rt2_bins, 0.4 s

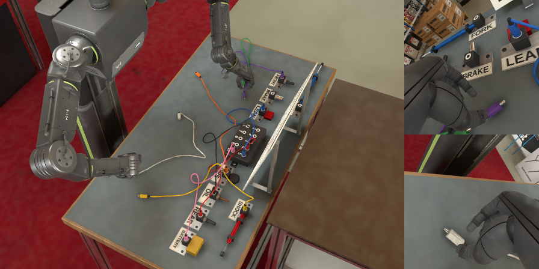R 215 -223 34, 0 0 -100, -59 81 0, 11, tips 13 23 105, 13 56 105, 5 36 62, -8 34 55, -18 33 50. L 423 337 52, 0 0 -100, -89 -47 0, 13, tips 13 -22 105, 13 -57 105, 5 -37 62, -9 -34 55, -17 -33 50. Base. Camera 900 -897 1381, -31 55 -78, 89 46 -3

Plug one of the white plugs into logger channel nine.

0 128 129 115 128 128 127 220 128 128 128 128 128 128 128 128 128 128 128 128 128 128 128 128 128 128 128 128 128 215 128 128 128 128 128 128 128 128 128 128 128 128 128 128 128 128 128 128
